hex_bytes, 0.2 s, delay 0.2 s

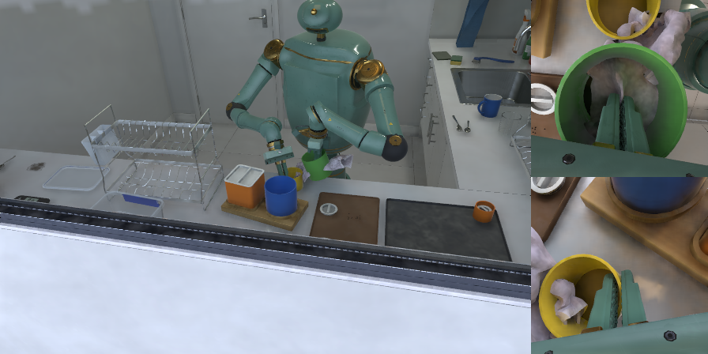R 11 939 1321, 21 82 -54, -93 1 -36, 7. L 142 869 1317, 0 100 0, 38 0 93, 3. Base. Camera 994, -4 57 82, 100 7 0

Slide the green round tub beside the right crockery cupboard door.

800800800800800800FFF81C7F57CD800800800FFF800800800
